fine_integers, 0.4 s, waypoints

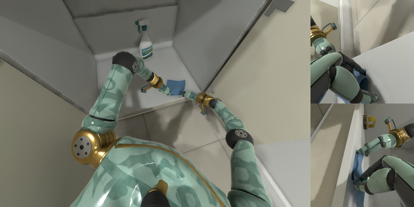R 532 41 20, 60 42 -69, -32 91 28, 0, tips 12 38 104, 13 51 105, 5 38 53. L 480 155 16, 43 12 -90, 0 99 13, 30, tips 13 -10 105, 13 -69 105, 5 -37 63. Camera 111 31 577, 42 22 -88, 47 -89 0
53171,4052,2000,-2600,23669,4943,0,1236,3814,10422,1302,5080,10524,540,3802,5278,48030,15503,1628,455,26943,1791,3003,1275,-1012,10470,1257,-6881,10527,528,-3669,6251

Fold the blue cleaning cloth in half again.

53162,4122,2017,-2608,23675,4943,2922,1300,998,10454,1231,6824,10591,542,3637,5874,47952,15562,1494,478,26966,1873,3005,1272,-938,10410,1315,-6941,10517,530,-3670,6263
